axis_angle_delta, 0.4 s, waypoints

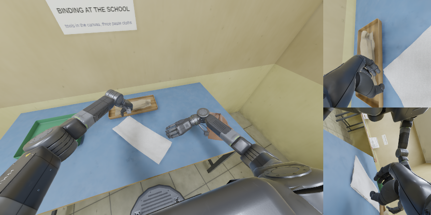R 388 -172 72, 29 66 -69, -54 71 45, 30, tips 15 24 124, 21 69 125, 4 69 125, -12 70 122, -28 72 110. L 628 83 77, 8 38 -92, -62 75 25, 30, tips 15 -24 124, 21 -69 125, 4 -70 125, -12 -70 122, -28 -71 109. Base. Camera 71 -24 673, 66 -19 -73, -27 -96 0

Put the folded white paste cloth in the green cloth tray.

right position: 2.8 0.3 5.9; rotation: -0.90 0.21 -0.38 21.5; gripper: 3.0; thumb: 0.0 -0.1 0.0; index: 0.0 0.2 0.0; middle: 0.0 0.1 0.0; ring: 0.0 0.2 0.0; little: 0.0 0.2 0.0
left position: -4.6 1.4 5.4; rotation: -0.97 -0.20 0.10 16.8; gripper: 3.1; thumb: 0.0 0.1 0.0; index: 0.0 -0.1 0.0; middle: 0.0 -0.2 0.0; ring: 0.0 -0.2 0.0; little: 0.0 -0.2 0.0
base: 0.0 0.0 0.0
